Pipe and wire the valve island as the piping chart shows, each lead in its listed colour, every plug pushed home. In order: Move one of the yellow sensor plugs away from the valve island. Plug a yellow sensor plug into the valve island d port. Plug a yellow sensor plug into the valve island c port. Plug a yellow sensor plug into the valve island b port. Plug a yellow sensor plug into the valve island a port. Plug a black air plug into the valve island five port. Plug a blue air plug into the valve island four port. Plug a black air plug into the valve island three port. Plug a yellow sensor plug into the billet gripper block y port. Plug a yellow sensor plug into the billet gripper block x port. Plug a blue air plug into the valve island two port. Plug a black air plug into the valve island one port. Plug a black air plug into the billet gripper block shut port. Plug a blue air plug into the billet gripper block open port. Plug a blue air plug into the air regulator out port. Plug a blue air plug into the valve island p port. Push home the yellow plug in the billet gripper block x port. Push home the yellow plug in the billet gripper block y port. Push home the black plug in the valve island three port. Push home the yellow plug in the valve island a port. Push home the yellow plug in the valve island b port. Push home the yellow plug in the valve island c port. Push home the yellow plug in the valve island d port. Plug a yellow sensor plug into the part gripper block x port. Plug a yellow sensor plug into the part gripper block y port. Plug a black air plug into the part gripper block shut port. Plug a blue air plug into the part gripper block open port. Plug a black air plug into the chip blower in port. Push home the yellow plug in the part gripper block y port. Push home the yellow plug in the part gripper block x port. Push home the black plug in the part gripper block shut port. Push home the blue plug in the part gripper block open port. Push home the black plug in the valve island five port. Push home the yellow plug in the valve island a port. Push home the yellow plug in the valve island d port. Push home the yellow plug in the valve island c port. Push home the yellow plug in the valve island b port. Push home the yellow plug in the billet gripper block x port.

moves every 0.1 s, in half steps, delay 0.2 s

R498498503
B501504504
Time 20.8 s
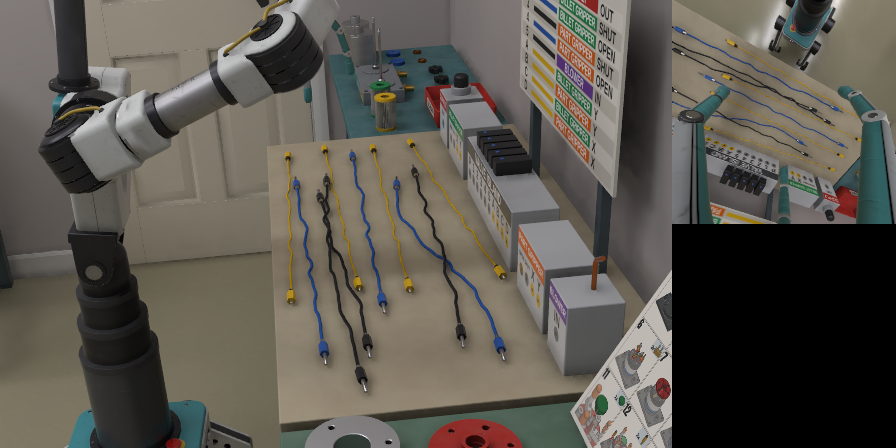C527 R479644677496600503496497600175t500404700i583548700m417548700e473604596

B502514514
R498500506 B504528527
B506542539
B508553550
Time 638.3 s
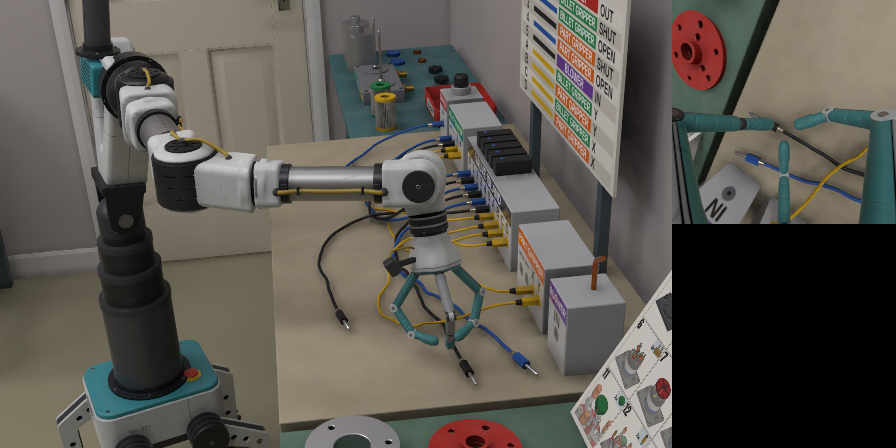C527 R533721554507596473491528596030t500478667i519511667m482511667e434644580

R522486510487496506500
R518486509488496504500
R514488507488498504500
R510490507
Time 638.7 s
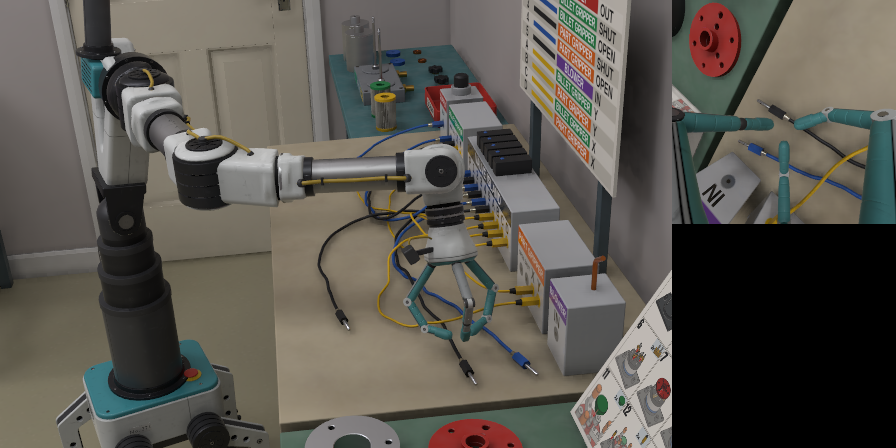C527 R538719555504593464487536592030t500478667i519511667m482511667e441645583

R505492503494498501500
R501492503497498501500
R499494502
hold
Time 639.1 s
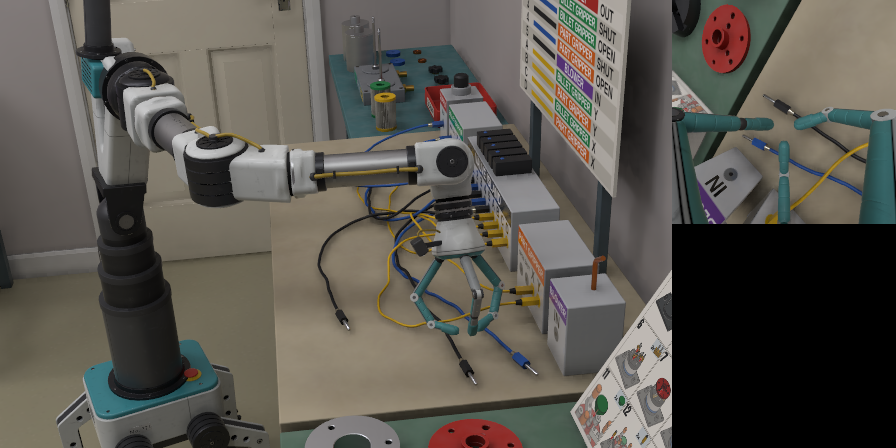C527 R541718555502591459485541590030t500478667i519511667m482511667e445645584

hold
hold
R494504494496498499500
R490512486492498497500t500503500i498499500m502499500
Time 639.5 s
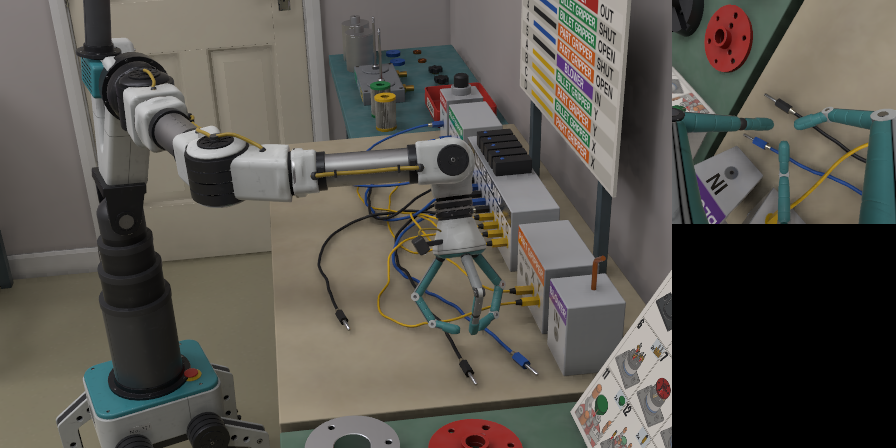C527 R541717555502591458484541590030t500478667i519511667m482511667e445645584

R486524474485496497500t500503498i497498498m504498498
R485530466482494495500t500502500i499499500m502499500
R487534465481492497500t500503499i496498499m504498499
R490534469485494497500t500507497i493496497m507496497
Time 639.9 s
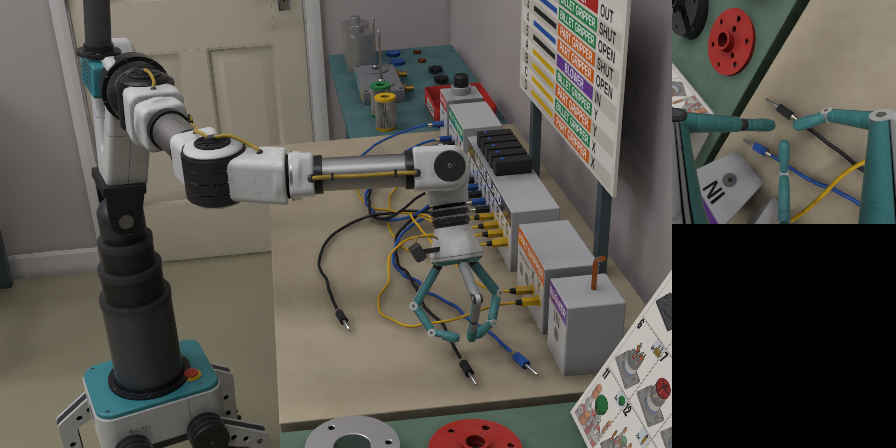C527 R540720552504588453483547587025t500481666i516510666m484509666e443645584

R493532481t500500501i500500501m499500501
R497528491
R497522498498500499500
R499512502
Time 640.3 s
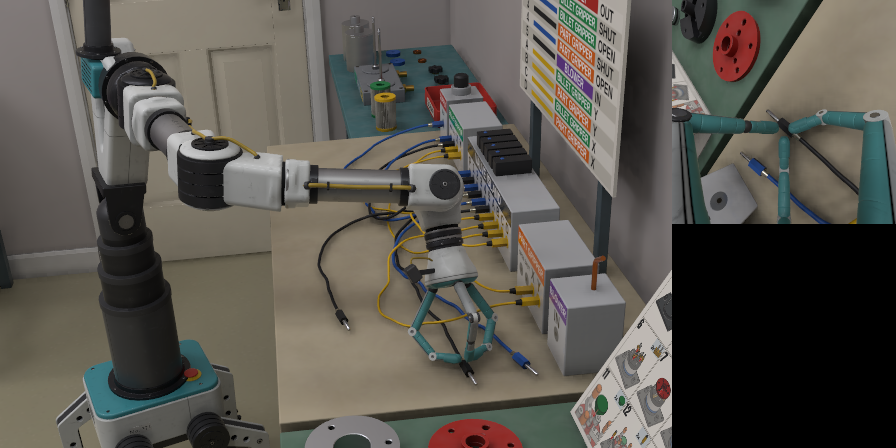C527 R539726546507584447481554582018t500484666i513508666m487507666e441645583

R496506502
Ri501502501m499502501
Rm498503501
Ri501504502m498504502
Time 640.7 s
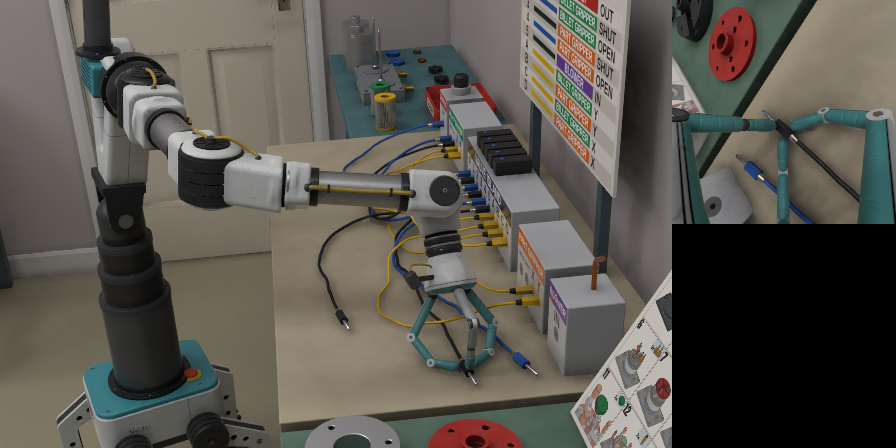C527 R539728546507584446482554582022t500482668i516507666m485507667e442645583

Rm498505502
Ri502504503
Ri502505503m498506502
Rt500503500i499502502m502502502
R498504499498498499500t500503499i498501500m502501500
R498504499498496499500t500509495i491496496m510496496
Rt500514491i483492490m517492490
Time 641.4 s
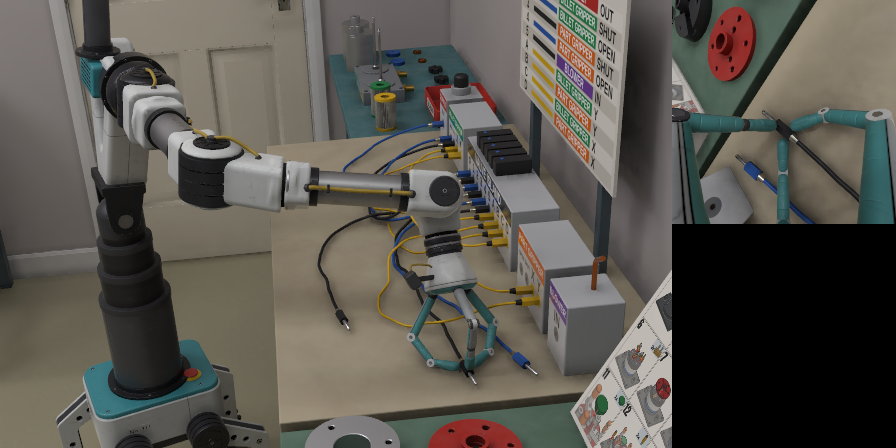C527 R539728546507584447482553582021t500483668i515507667m485507667e442645583

Rt500510494i486494493m513494493
Rt500505498i488495494
Rt500499503i489497496m510497496
R498498499t500497504i491498496m509498496
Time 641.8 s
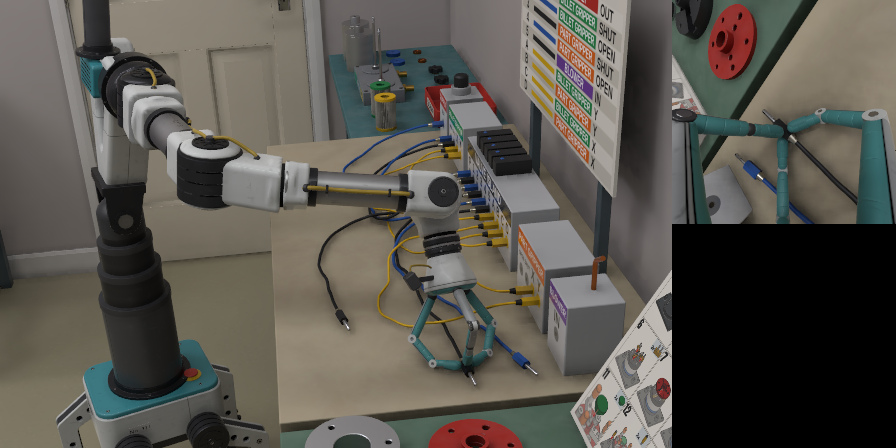C527 R539728546508584447480554582009t500493661i513505665m488505665e442645583

R498494499t500496505i492500497m508500497
R498490499t500494505i494501497m506501497
R497484501t500497504i492500496m508500496
R497478501t500505497i487496492m513496492
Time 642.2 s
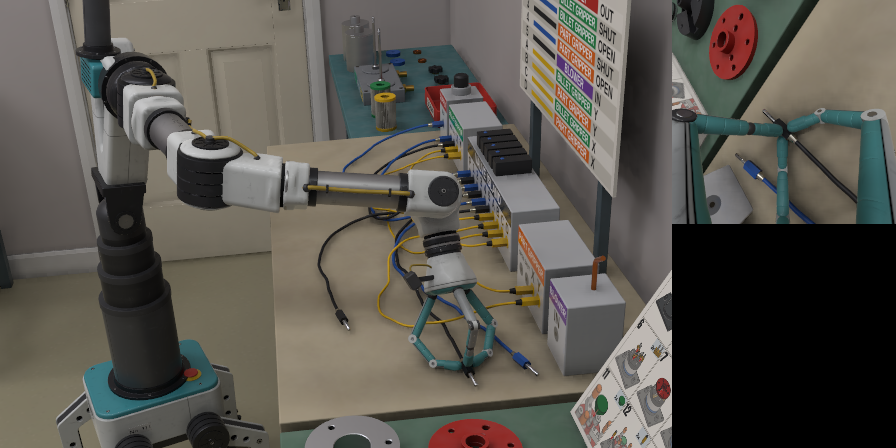C527 R539728546508584447480554582011t500490664i512505666m488505666e441645583

R496472502t500512491i483492490m516492490
R496466502t500511492
R496462502t500505498m517493490
R496466502t500500502i483494489
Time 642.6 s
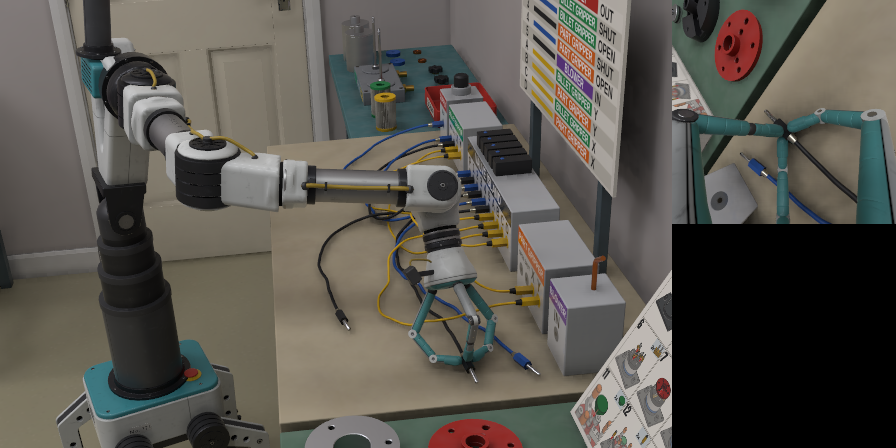C527 R539725546508584446480554582008t500494661i512504666m488504666e441645582

R496474502t500498504i484495490m516495490
R497484501t500497504i485497490m515497490
Rt500496505i486498491m514498491
hold
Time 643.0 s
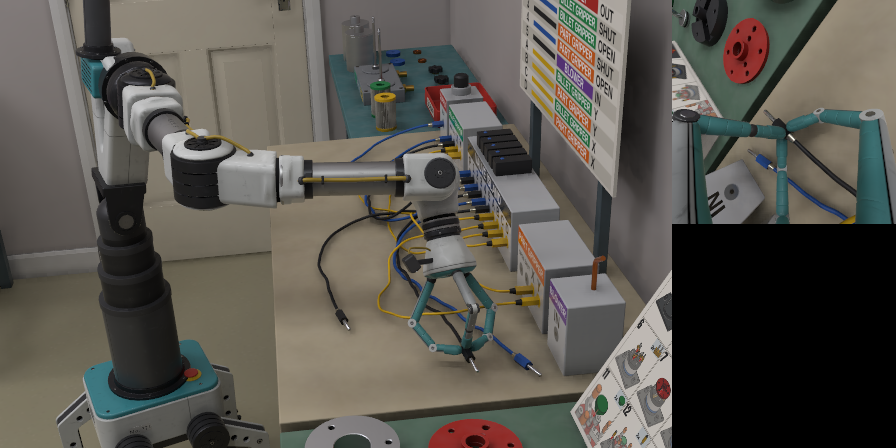C527 R539720546509584446480554582007t500495660i512504667m488504667e440645582

Ri487499492m513499492
Rm512499493
hold
Ri488499493
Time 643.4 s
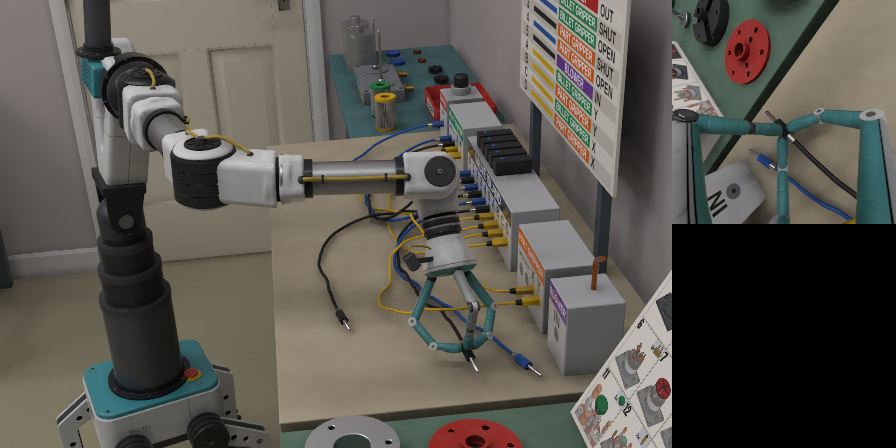C527 R539719546508584446480554582010t500491664i512504666m488505666e440644582

Ri487499493
Rm513498493
Rt500499501
hold
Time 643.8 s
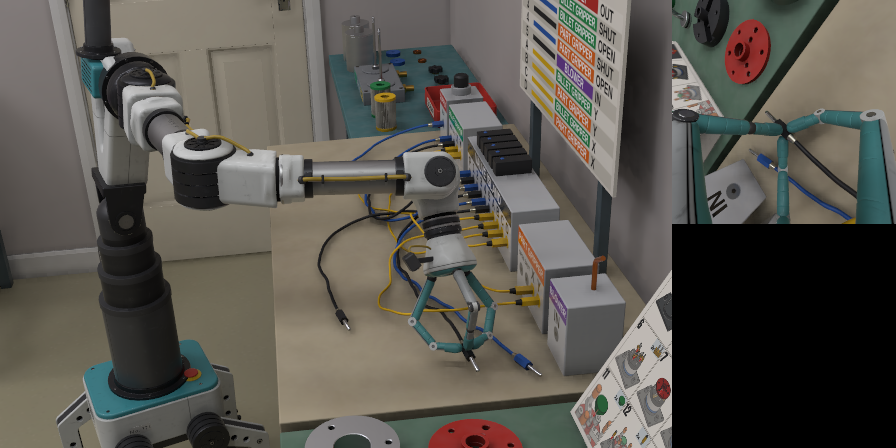C527 R539719546508584446480554582009t500491665i511505666m488505666e440644582

Rm512498493
Ri487499492
Rm513498493
Rm513498492
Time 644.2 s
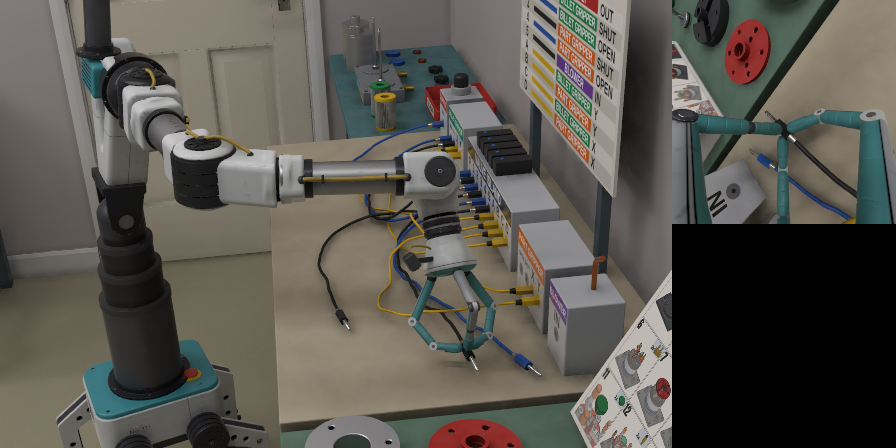C527 R539719546508584446480554582010t500490665i511505666m488505666e440644582

Rt500501500m514498492
Ri486498492
Rt500501499m514497492
Rm514498492
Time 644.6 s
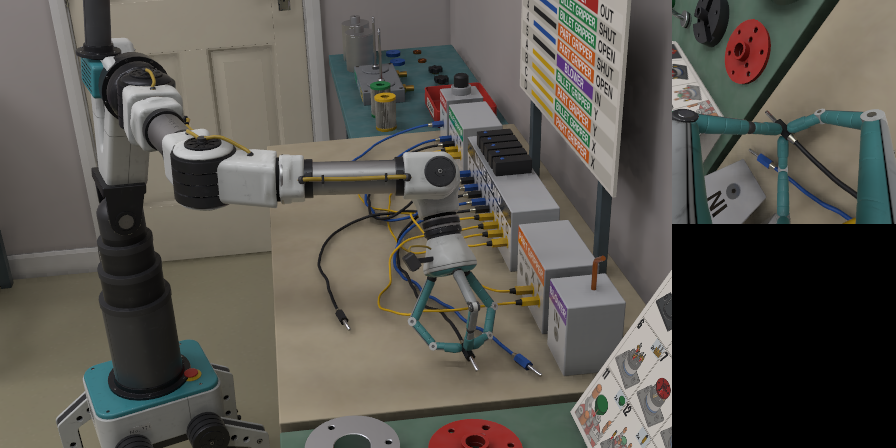C527 R539719546508584446480554582010t500490665i512505665m488505665e440644582

hold
Rt500502500i484498491m515497491
Rm516496491
Ri484497490
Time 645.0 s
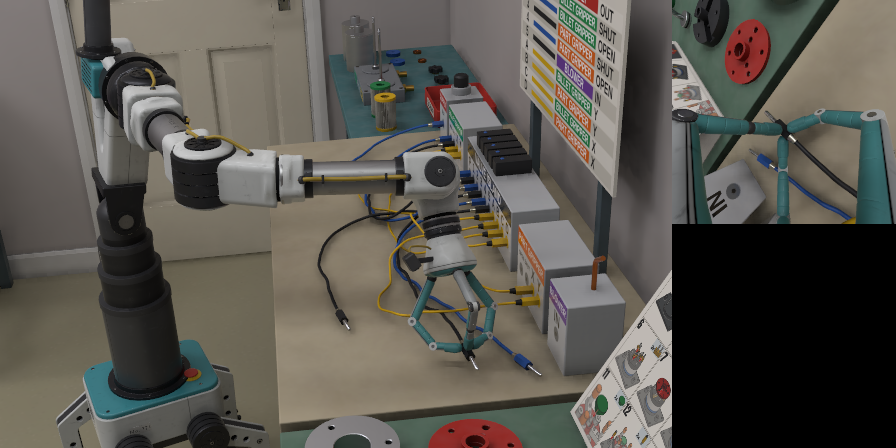C527 R539720546508584446480554582010t500490665i512505665m488505665e440644582

Ri485498491m515497491
Rt500501499
Rt500501500m515498492
Ri485498492
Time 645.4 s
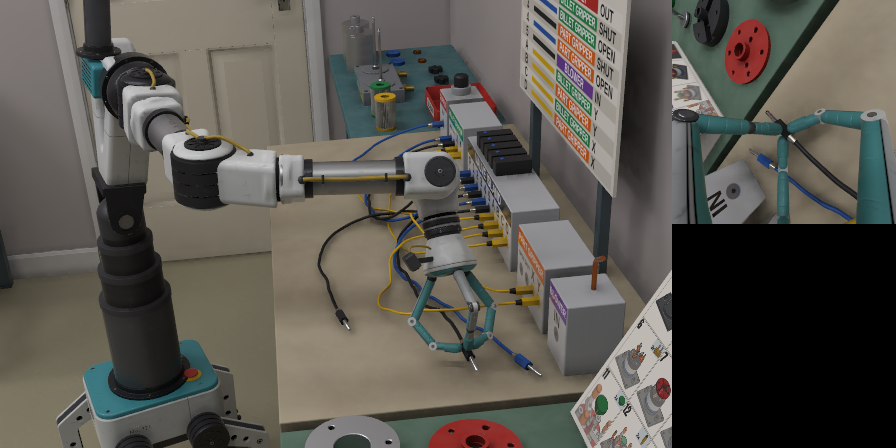C527 R539720546508584446480554582010t500491665i512505665m488505665e440644582

hold
hold
hold
Rt500500501
hold
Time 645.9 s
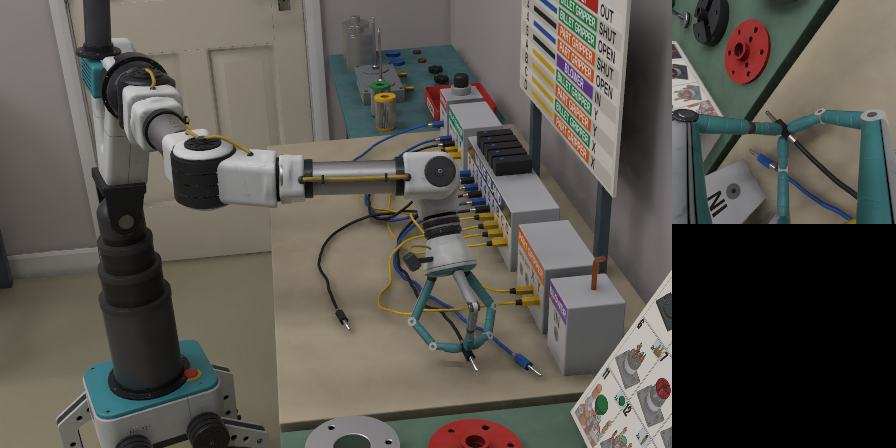C527 R539720546508584446480554582011t500491665i512505666m488505666e440644582

R498496503500498500500i485499491
R496492507500496500500t500499500i485499492m514498492
R492488509500490500500
R488482514498482499500i486499492
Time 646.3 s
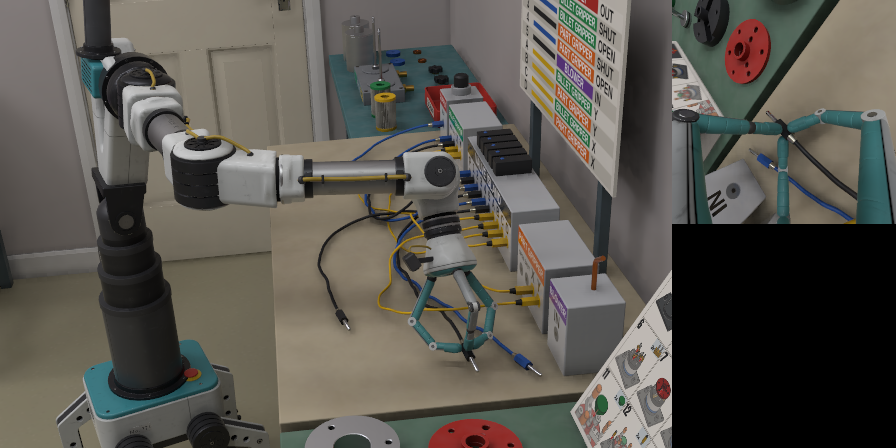C527 R539719546509584446480554582011t500490666i512505666m488505666e440644582

R485478519497474498500i484498491m515498491
R482472524497466498500t500502500i483497490m517497490
R479468527497462498500t500502499i482497489m518496489e443496481
R478466529497458498500i483497490m517497490e436500481
